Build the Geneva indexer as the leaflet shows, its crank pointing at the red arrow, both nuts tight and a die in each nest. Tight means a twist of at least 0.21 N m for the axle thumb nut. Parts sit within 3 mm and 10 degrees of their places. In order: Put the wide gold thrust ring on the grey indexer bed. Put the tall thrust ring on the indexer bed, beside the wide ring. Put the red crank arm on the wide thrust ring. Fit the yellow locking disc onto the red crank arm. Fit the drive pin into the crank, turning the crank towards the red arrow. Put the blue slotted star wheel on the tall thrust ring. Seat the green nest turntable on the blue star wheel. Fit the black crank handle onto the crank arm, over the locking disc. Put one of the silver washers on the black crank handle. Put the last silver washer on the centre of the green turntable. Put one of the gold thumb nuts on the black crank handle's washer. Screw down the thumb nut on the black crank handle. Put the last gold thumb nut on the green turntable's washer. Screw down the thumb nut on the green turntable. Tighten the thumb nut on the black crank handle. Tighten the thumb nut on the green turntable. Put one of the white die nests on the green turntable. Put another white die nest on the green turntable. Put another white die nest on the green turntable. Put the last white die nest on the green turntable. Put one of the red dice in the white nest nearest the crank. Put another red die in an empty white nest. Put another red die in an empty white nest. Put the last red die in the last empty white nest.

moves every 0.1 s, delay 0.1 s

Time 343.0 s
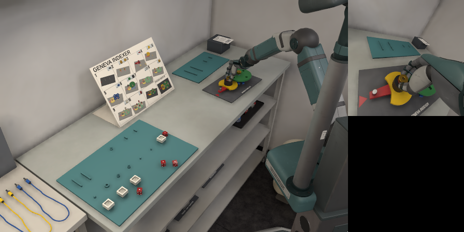C536 R573715634471596506499493600019t513530623i524564625m506564624e617619533

hold
R500500502
R500499502t508522492i498488496m499492497
Rt503508498i499496499m500497499
Rt500499500i500501500m500501500
R501499501t500497500i500504500m500503500
Rt501496500i500506500m500505500
Rt502493500i500508500m500508501
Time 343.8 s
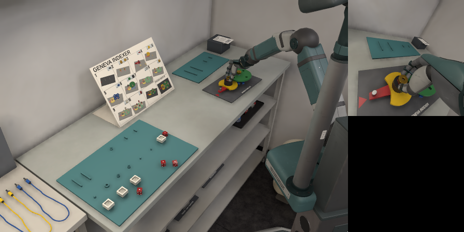C536 R573714634471595506499493600024t512527624i524566625m506565624e617619533

Rt502493500i500504500m500506501
Rt502496500i500502500
R500500500t501499500
hold
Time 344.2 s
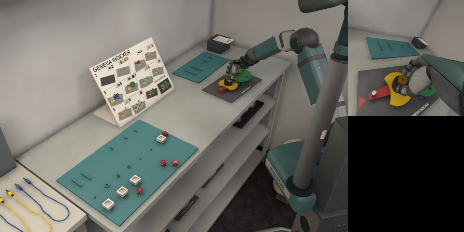C536 R573714634471595506500493600038t515520624i524572625m506572625e618619533

hold
R500500500500497497500t500501501
R499500500501493494500
R498500500501490491500
R498499500501488489500
